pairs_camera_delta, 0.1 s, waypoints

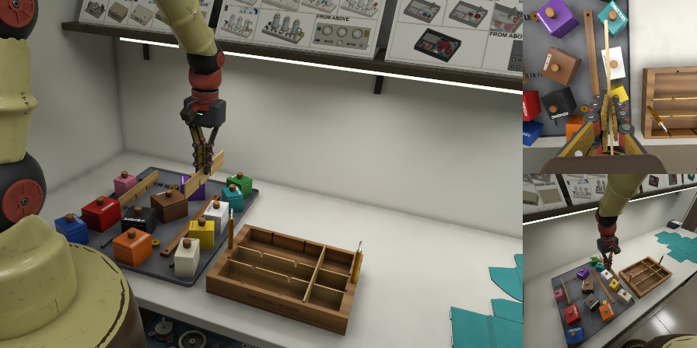R -146 -19 1061, -7 89 46, 94 22 -27, 3. Base. Camera 1545, 6 -89 -45

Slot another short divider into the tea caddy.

position x=+62 y=+14 z=-39 rotation rx=-0.5 ry=-0.6 rz=-1.1 grip=-3 | base forward=+0 left=+0 turn_left=+0.0
